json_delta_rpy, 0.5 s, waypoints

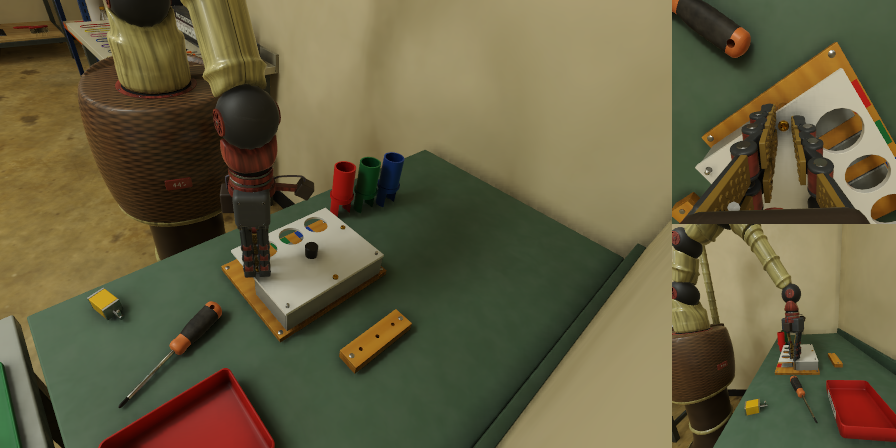R 568 104 85, -1 0 -100, -96 27 1, 15. Base. Camera 1033 9 581, -68 36 -64, 40 91 9

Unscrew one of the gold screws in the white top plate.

{"arm": {"position": {"x": 0.2, "y": 0.9, "z": -1.4}, "rotation": {"roll": -0.3, "pitch": -0.4, "yaw": -49.5}, "grip": 0.06}, "base": {"forward": 0.2, "left": -0.1, "turn_left": 0.0}}
